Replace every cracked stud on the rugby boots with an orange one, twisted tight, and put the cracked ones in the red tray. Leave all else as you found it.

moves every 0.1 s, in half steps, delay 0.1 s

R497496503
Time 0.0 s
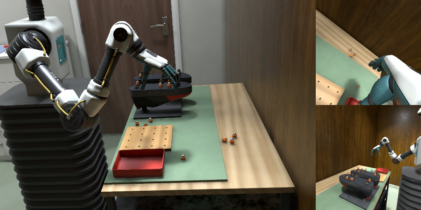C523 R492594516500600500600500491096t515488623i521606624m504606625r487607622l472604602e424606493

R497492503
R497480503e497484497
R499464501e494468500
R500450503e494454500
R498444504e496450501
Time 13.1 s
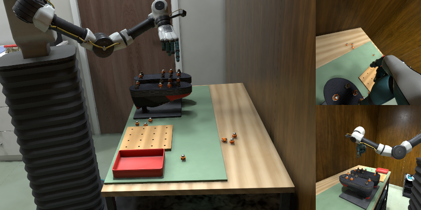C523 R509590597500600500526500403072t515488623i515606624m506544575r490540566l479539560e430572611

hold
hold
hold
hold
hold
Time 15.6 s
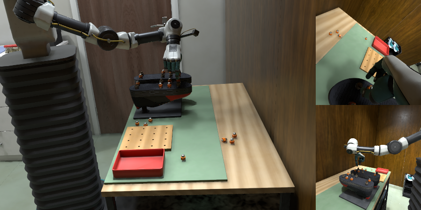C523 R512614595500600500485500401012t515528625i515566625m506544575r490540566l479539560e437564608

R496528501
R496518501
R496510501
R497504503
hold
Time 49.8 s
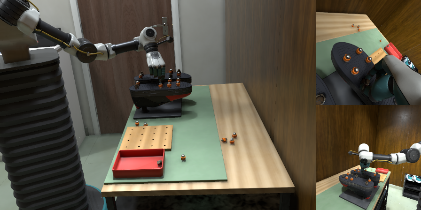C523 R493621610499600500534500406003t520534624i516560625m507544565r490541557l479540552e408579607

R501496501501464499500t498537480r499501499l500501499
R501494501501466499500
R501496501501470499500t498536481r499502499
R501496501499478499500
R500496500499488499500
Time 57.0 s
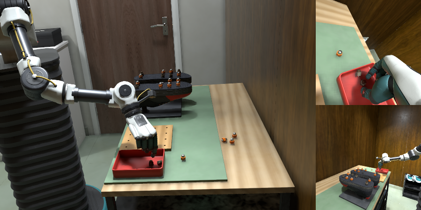C523 R478643496500600500562499422011t515528624i515566625m507543567r490541559l478541554e381581516

R460484623500446500500m499500505r500500504l500500503
R460496631501444501500m499501504r500500504l500500503
R461500633501442501500m500500502r500500502l500500502
R463500631501442501500m500500502r500500502
R461502630501444501500l501500501
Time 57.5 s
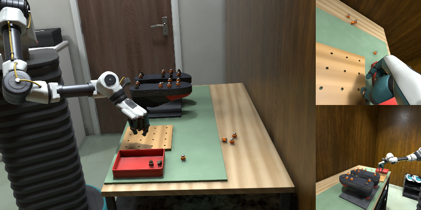C523 R468641529500600499592500462012t515528624i515566625m506543573r490541564l478540558e367585516

R462502627501444501500r500500502l501500501
R465500624501446499500
R471500605501454499500r500499501
R480498576500468500500l500499501
R488498543501480501500
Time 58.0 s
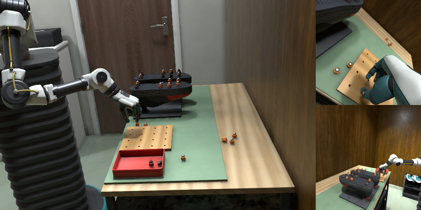C523 R460642555500600499600500501012t515528624i515566625m506543574r490540566l479540559e360594528

R495500521
R498500510
R500498506500498500500
hold
R501498501500500500500
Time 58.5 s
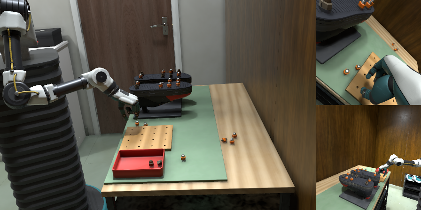C523 R459642560500600500600500508012t515528624i515566625m506543574r490540566l478539560e358596532

hold
B500500504
B499501517
B499502532
B499503538
B499502531
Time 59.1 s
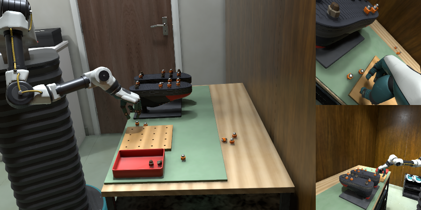C523 R461642566500600500599500512012t515528624i515566625m506543574r490540566l478539560e362596533

B499501515
hold
hold
hold
hold
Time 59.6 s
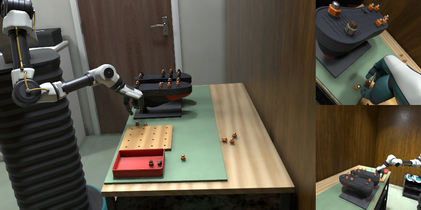C523 R463642573500600500598500518012t515528624i515566625m506543574r490540566l478539560e366596535

hold
hold
hold
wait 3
R503498503
hold
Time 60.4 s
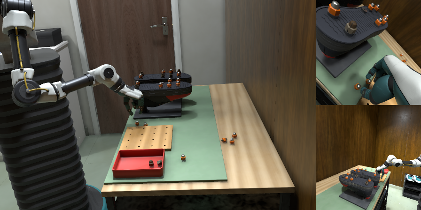C523 R463642573500600500598500518012t515528624i515566625m506543574r490540566l478539560e366596535

hold
hold
R499516501
R499532501
R497542500
R499542501
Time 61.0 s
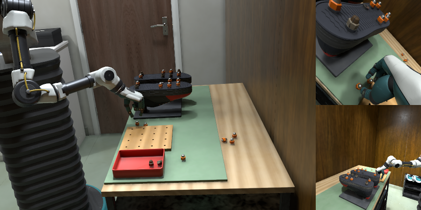C523 R463647573500600500598500518012t515528624i515566625m506543574r490540566l478539560e365598538

R499536501
R500526503
R500516500
R500508500
hold
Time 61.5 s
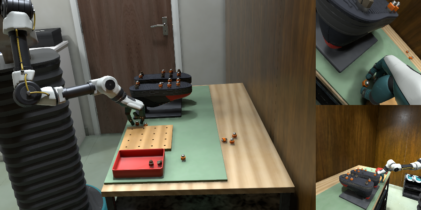C523 R463655573500600500598500518012t515528624i515566625m506543574r490540566l478539560e364599540

hold
R500498503
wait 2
Rt500504500i500495500
hold
Ri501495500
